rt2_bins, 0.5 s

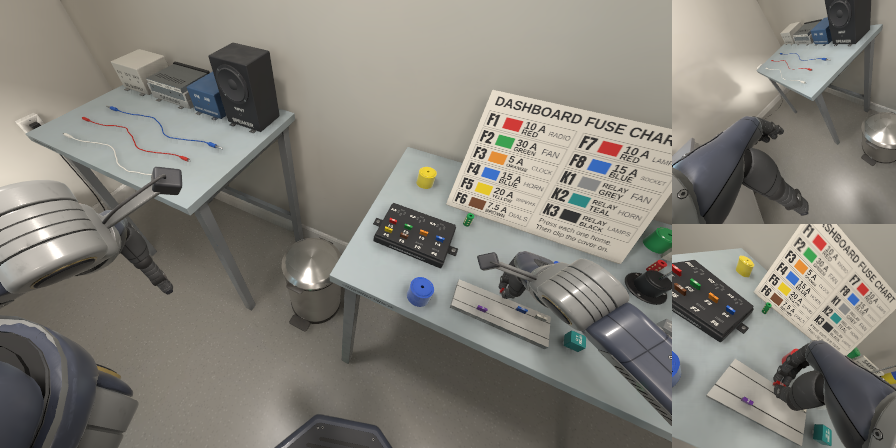R 442 -277 74, 1 0 -100, 95 -30 1, 0, tips 15 39 124, 24 54 125, 7 54 125, -9 41 58, -21 40 53. L 303 336 233, 8 -5 -100, -58 -82 0, 96, tips 15 12 123, 21 -106 124, 4 -106 125, -13 -107 122, -28 -104 102. Base. Camera 107 13 625, 62 11 -77, 17 -99 0

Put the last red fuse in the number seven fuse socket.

0 180 199 128 128 128 128 255 128 128 128 128 128 128 128 128 128 128 129 127 128 129 127 128 128 128 128 128 128 0 128 128 128 128 128 128 128 128 128 128 128 128 128 128 128 128 128 128
